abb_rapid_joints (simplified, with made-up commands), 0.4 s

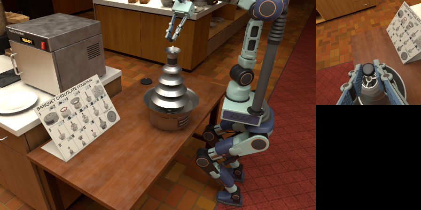R joints -34 -9 -23 88 36 81 -65, 400 222 517, 18 67 -72, 97 -25 1, 26. Torso joints 187. Base. Camera 57 1439 923, 27 -80 -54, -95 -33 1
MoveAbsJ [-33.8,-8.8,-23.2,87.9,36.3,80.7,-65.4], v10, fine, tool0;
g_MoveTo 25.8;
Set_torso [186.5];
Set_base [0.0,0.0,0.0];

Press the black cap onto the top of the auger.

MoveAbsJ [-37.8,-11.0,-24.9,91.4,34.6,78.7,-64.7], v50, fine, tool0;
g_MoveTo 12.6;
Set_base [-0.1,0.2,0.0];
